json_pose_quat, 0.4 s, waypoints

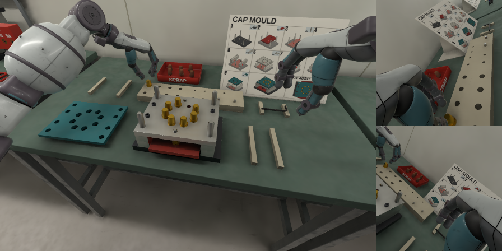R 604 -218 194, 12 2 -99, 98 15 12, 70, tips 22 13 153, 33 103 155, 9 103 154. L 893 216 84, 8 -10 -99, -56 82 -13, 20, tips 21 -38 154, 34 -78 155, 9 -78 154. Base. Camera 259 6 413, 72 4 -70, 6 -100 0
{"right": {"position": [0.604, -0.218, 0.194], "rotation": [0.038, 0.650, 0.758, 0.046], "gripper": 0.070, "thumb": [0.022, 0.013, 0.153], "index": [0.033, 0.103, 0.155], "middle": [0.009, 0.103, 0.154]}, "left": {"position": [0.893, 0.216, 0.084], "rotation": [0.024, -0.293, 0.954, -0.060], "gripper": 0.020, "thumb": [0.021, -0.038, 0.154], "index": [0.034, -0.078, 0.155], "middle": [0.009, -0.078, 0.154]}, "base": [0.000, 0.000, 0.000]}

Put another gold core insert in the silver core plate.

{"right": {"position": [0.605, -0.218, 0.193], "rotation": [0.038, 0.650, 0.758, 0.045], "index": [0.033, 0.104, 0.155], "middle": [0.009, 0.104, 0.154]}, "left": {"position": [0.890, 0.215, 0.069], "rotation": [0.018, -0.289, 0.955, -0.059], "thumb": [0.021, -0.039, 0.154], "index": [0.034, -0.077, 0.155]}}
